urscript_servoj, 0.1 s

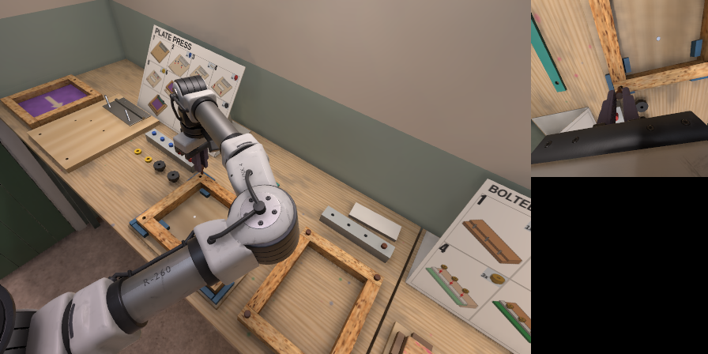R joints 29 105 -89 101 -75 89 -20, 702 195 93, -1 0 -100, -100 -4 1, 13. Torso joints 596. Base. Camera 390 -248 644, 55 39 -74, 65 -76 8
servoj([0.5029, 1.8263, -1.5482, 1.7660, -1.3108, 1.5488, -0.3492])
rq_move(226)
set_torso([0.596])
set_base([0.000, 0.000, 0.0000])

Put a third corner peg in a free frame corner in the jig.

servoj([0.4900, 1.8211, -1.5555, 1.7688, -1.3166, 1.5400, -0.3358])
rq_move(255)
set_base([0.000, 0.000, 0.0001])
